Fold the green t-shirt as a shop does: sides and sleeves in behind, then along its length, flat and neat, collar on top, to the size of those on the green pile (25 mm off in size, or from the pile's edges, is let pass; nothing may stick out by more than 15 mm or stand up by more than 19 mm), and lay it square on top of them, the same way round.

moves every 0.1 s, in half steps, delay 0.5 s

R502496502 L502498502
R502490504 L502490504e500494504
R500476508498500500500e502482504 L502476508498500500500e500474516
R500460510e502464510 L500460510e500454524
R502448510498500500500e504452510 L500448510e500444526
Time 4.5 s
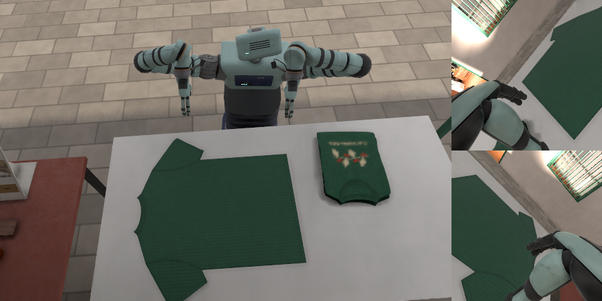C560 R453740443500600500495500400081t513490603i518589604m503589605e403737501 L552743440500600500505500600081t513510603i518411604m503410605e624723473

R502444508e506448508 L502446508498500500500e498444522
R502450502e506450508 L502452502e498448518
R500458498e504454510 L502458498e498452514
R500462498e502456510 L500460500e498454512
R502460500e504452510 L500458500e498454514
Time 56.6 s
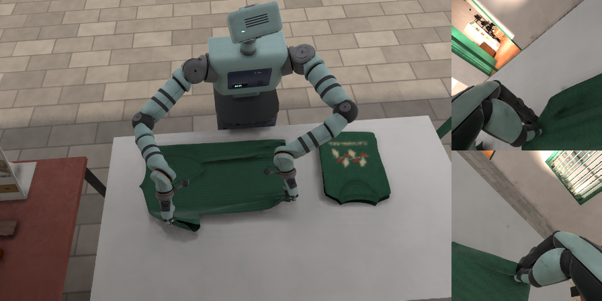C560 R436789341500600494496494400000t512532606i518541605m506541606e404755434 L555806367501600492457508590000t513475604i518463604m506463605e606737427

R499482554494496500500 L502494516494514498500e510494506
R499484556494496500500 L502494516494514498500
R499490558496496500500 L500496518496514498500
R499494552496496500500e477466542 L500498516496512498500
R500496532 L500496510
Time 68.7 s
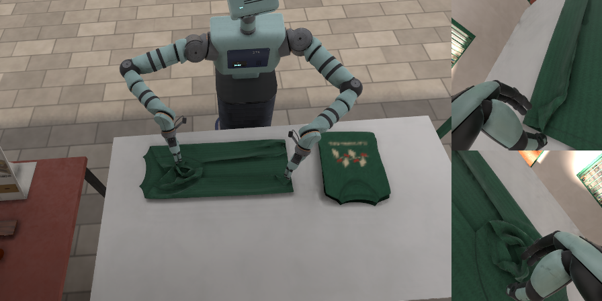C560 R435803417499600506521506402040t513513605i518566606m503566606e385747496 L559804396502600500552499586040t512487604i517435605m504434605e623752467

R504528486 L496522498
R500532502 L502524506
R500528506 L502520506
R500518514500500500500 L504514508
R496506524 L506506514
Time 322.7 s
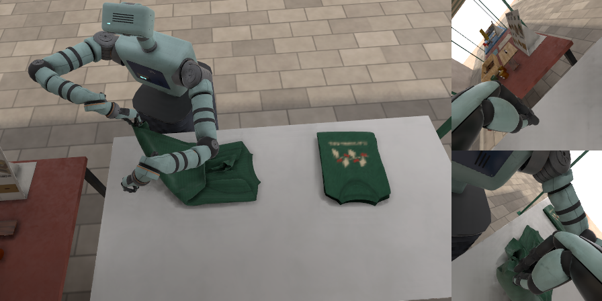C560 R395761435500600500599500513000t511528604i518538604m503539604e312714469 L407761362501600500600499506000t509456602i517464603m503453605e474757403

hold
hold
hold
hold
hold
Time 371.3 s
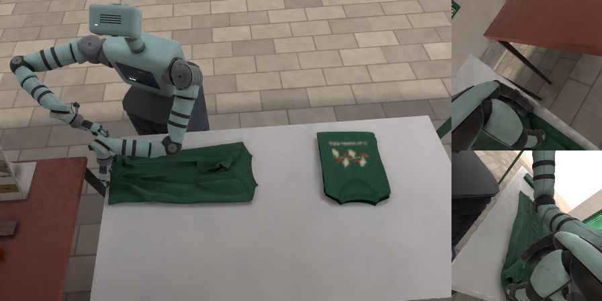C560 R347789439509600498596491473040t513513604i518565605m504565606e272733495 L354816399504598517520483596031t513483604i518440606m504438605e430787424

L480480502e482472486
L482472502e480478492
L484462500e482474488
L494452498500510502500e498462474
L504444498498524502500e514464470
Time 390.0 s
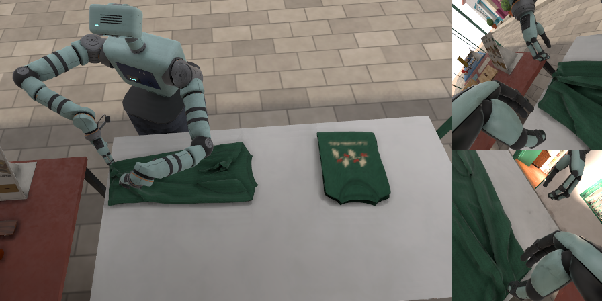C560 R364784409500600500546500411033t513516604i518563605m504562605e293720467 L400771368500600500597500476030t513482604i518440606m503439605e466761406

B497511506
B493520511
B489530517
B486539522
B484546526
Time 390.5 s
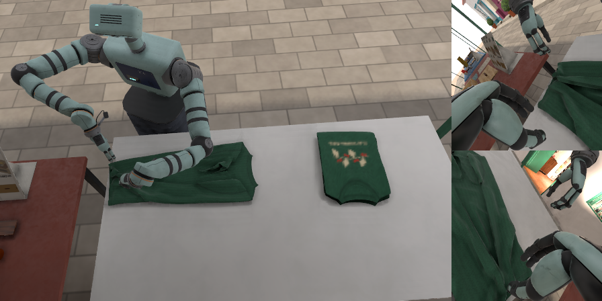C560 R366781411500600501551501414033t513516604i518563605m504562605e292718468 L400771368500600500597500476030t513482604i518440606m503439605e466761406

B482552529
B480557532
B478560534
B477562536
B477563536
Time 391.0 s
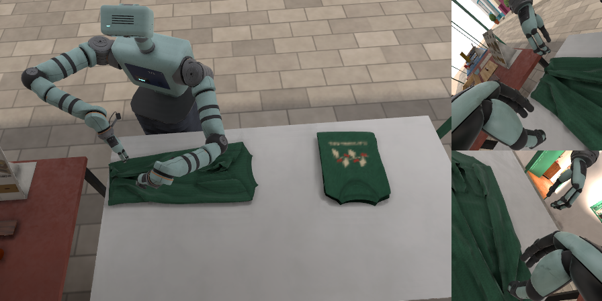C560 R384781408500600501555501417033t513516604i518563605m504562605e309718461 L421771368500600500598499481030t513482604i518440606m503439605e486761409

B478562535
B479558533
B480554531
B482549528
B485541524
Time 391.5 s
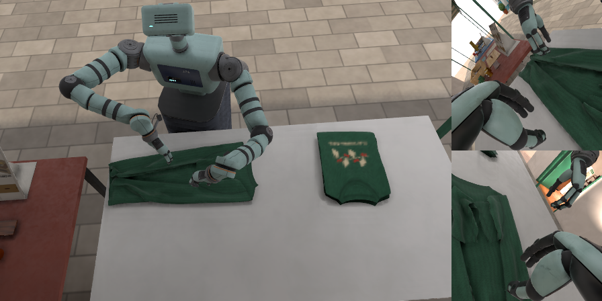C560 R432781406500600501565501424033t513516604i518563605m504562605e350718450 L473771370500600500600500494030t513482604i518440606m503439605e532761419

B488533519
B492525514
B495515508
hold
hold
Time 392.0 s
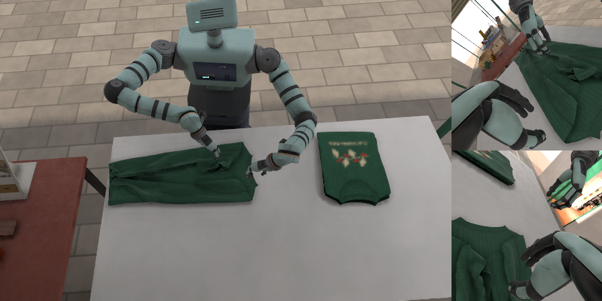C560 R479781410499600501574501433033t513516604i518563605m504562605e391718443 L524771379500600500600500506030t513482604i518440606m503439605e576761435

hold
hold
hold
hold
hold
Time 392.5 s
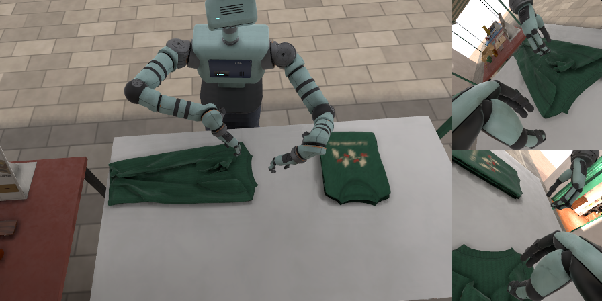C560 R496781413499600501577501436033t513516604i518563605m504562605e407718442 L543771384500600500599500510030t513482604i518440606m503439605e591761442

hold
R494498502t500499500m500501500 L492498504i500499500
R478500506500502500500t500497500i500503500m500503500 L476502508500496500500t500502500i500497500m500498500
R462502511500504500500 L460508513500492502500
R454502513500506500500 L450512517500492502500
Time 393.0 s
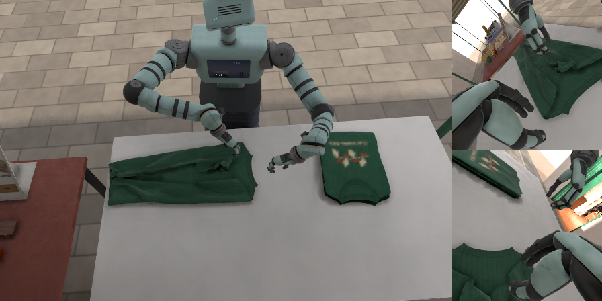C560 R495781413499600501577501436033t513516604i518563605m504562605e407718442 L542771384500600500599500510030t513482604i518440606m503439605e591761442

R452502511500506500500i500501500m500501500 L448514517500492502500
R452504511500506500500 L450514517498492502500
R452504511500506500500 L452516517498492502500
R454502511500504500500 L456520515500492502500
R454502511500504500500 L456520515500492502500e474528500
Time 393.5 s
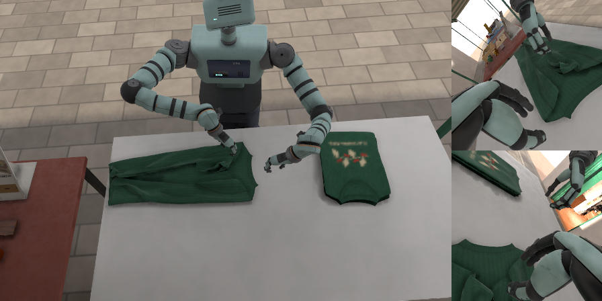C560 R491782413499600501576501435037t513515604i518565605m504564605e403718443 L537772385500600500599500513033t513484604i518438606m503438606e590763443

R454504511500506500500 L456520517500490502500e474528502
R454504511500506500500 L458520517500490502500e476526504
R454504511500506500500 L460522517500492502500
R454502511 L460524517500492500500
R456502511500504502500 L460524517498492500500
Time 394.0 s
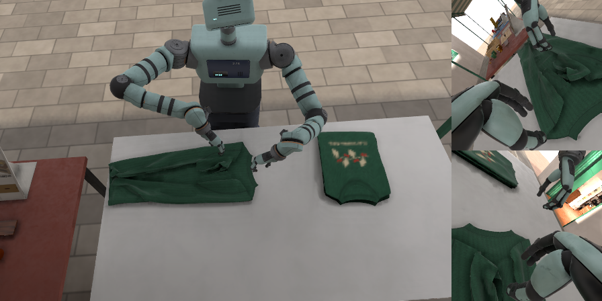C560 R478783416500600500573500431039t513514604i518565605m503565605e392719450 L524778389498600499598502521034t513484604i518437606m503437606e586769443

R456504511500506502500 L462524517498492502500
R454504511500506500500 L462526517500492502500
R458502511500506500500 L462530517500492502500
R476500506 L464532517498490502500
L466532516498490502500
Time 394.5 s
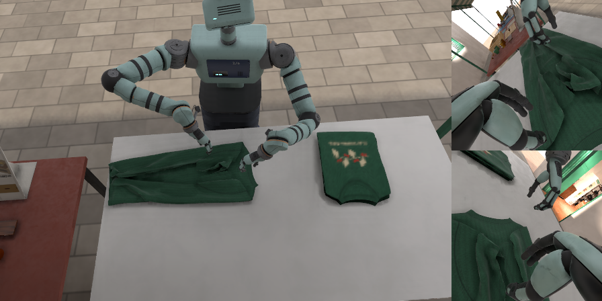C560 R465785418501600500569499428039t513514604i518565605m503565605e382719459 L513784393498600499596502529034t513484604i518437606m503437606e580776444

R500498502 L470536516500492502500e474532516
L472536516500492502500e474534518
L474538516500492500500
L476540516498492500500
L482540514498492500500
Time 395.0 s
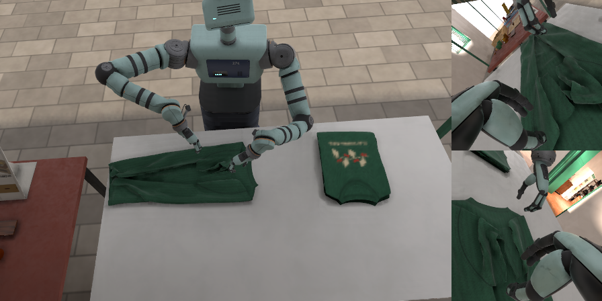C560 R454786421500600500566499424039t513514604i518565605m503565605e375719468 L502793397496600498593504537034t513484604i518437606m503437606e575783447

L486540512500494500500
L492524508
hold
hold
L502498502
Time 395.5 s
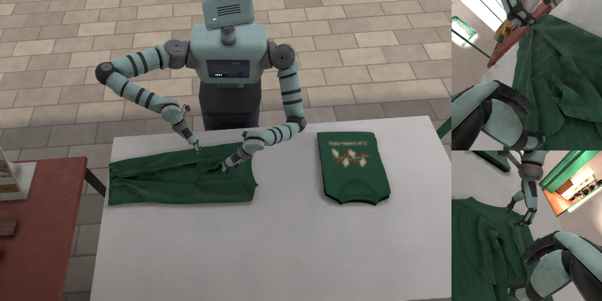C560 R454786421500600500566500424039t513514604i518565605m503565605e375719468 L494804401496600498589505545034t513484604i518437606m503437606e570791452

hold
hold
R504496502
hold
R504498502
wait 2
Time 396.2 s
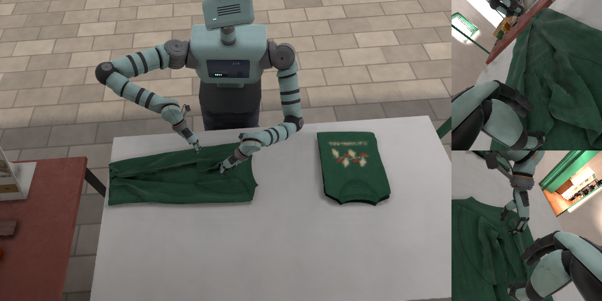C560 R454786421500600500566500424039t513514604i518565605m503565605e375719468 L492810403496600498588505547034t513484604i518437606m503437606e568794455

hold
L502504502
L504510500
L504512502
L502514502500500502500
L502514502
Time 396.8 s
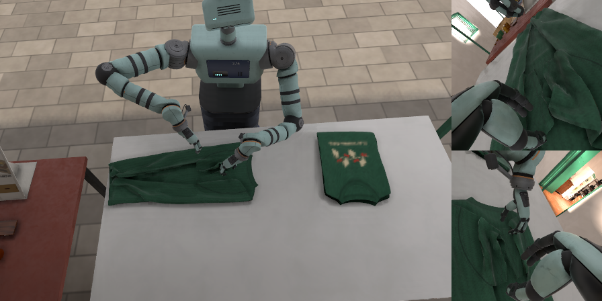C560 R455786421500600500566500424039t513514604i518565605m503565605e375719467 L492810403496600498588505547034t513484604i518437606m503437606e568794455

L502512502
L502512502
L502510502
L502506502
hold
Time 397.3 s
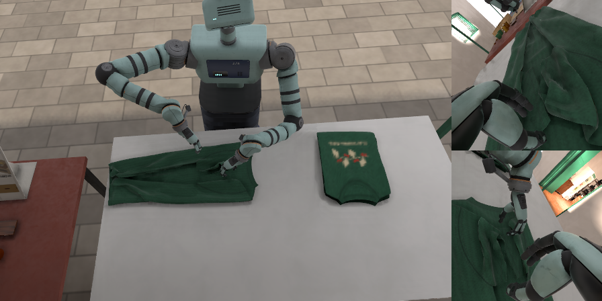C560 R455786421500600500566500424039t513514604i518565605m503565605e375719467 L492814403495600498588505547034t513484604i518437606m503437606e568795457

hold
hold
L500496500t500495500i500507500m500506500
L500496500498500500500
L498498500t500495500i500507500
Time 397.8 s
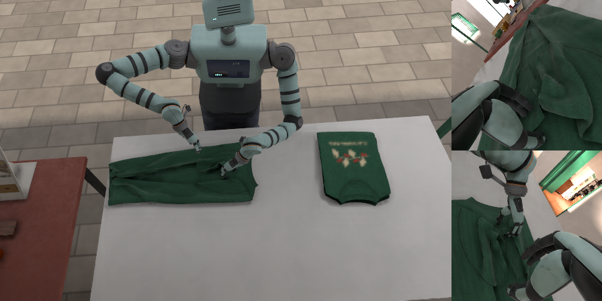C560 R455786421500600500566500424039t513514604i518565605m503565605e375719467 L492817403495600498588505547034t513484604i518437606m503437606e569797458

L498498500t500495500i500507500m500506500
Li500507500m500506500
L498496500t500496500i500507500m500506500
Lt500496500i500508499m500506499
L498498500t500496500i500508499m500506499
Lt500495500i500507500m500506500
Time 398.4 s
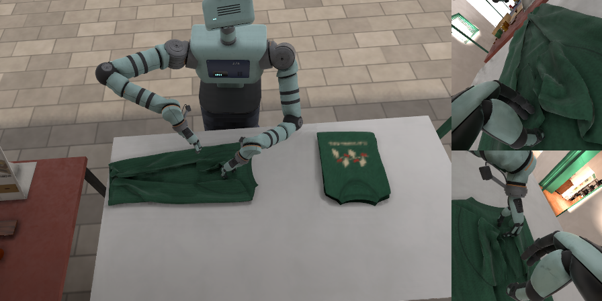C560 R455786421500600500566500424039t513514604i518565605m503565605e375719467 L492817402495600497588506547024t513480604i518444606m503443606e568797458

Lt500495500i500506500m500505500
L498498502t499495500i500506499m500505500
L498498500t499495500i500506498m500506500
L498496500t500494500
L498496500t500493499m500506499
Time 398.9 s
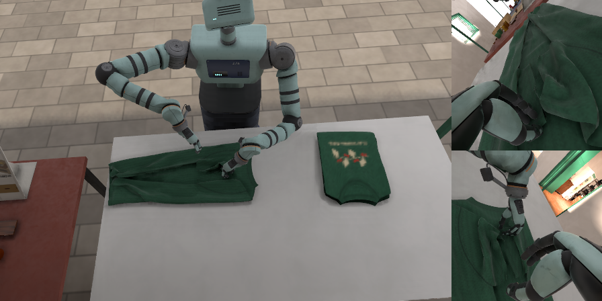C560 R455786421500600500566500424039t513514604i518565605m503565605e375719467 L491817402495600497588506547008t513474605i518455606m503452605e567797458

Lt500491499m500505499
Lt500492499
Lt501492499
Li499500500
Lt501491497i499503499m501503499
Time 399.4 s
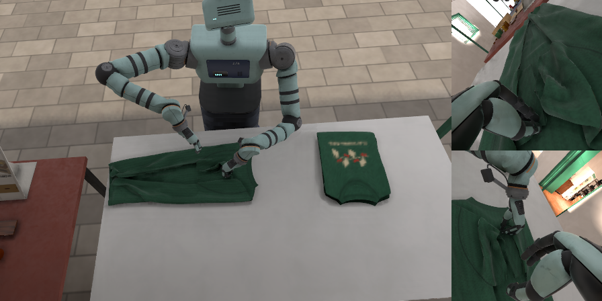C560 R455786421500600500566500424039t513514604i518565605m503565605e375719467 L491817402495600497588506547000t512470606i518461605m503458606e567796458

Lt502487495i498507497m501504498
Lt502487495
Lm500504497
Li499508497
hold
Lt502486495i499510496m501504498
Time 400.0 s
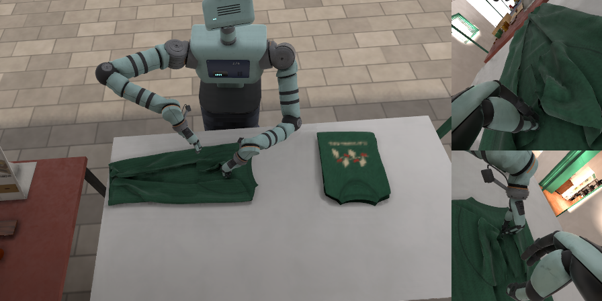C560 R455786421500600500566500424039t513514604i518565605m503565605e375719467 L490817401495600497588506547000t512465605i518458605m503461606e567796457

Lt503480491i498514494m502506497
Lt504478490i498515493m502507497
L502486502500498498500t504478490m501507496
L500474500502498498500e492492488
L500468500502500498500e492488484
L500468500502500496500e494486482
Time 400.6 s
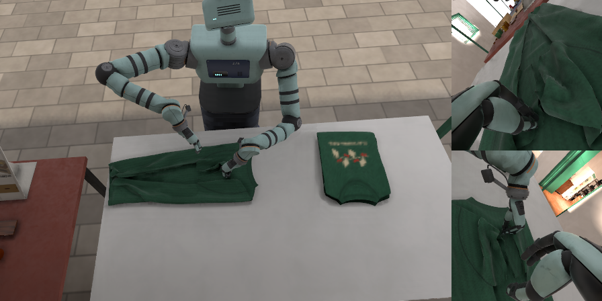C560 R455786421500600500566500424039t513514604i518565605m503565605e375719467 L490817401495600497588506547000t511463605i518459605m503462605e567796457

L502468500
L500468500502500498500t502502501i500497501m501498501
L500470500502500496500m501496500
L502472500
L502480502
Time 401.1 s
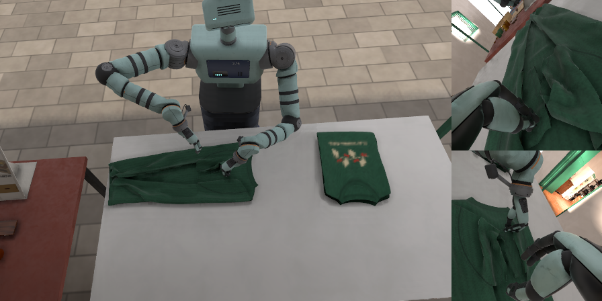C560 R455786421500600500566500424039t513514604i518565605m503565605e375719467 L490813401497600498588504548000t511461604i518461604m503463605e566795455

L502492502502500500500t501495498i499505498m500500499
Lt501492497i499507497m500501499
Lt502491496i499508497m500502499
Lt502488495i499510496m500503499
Lt502488495
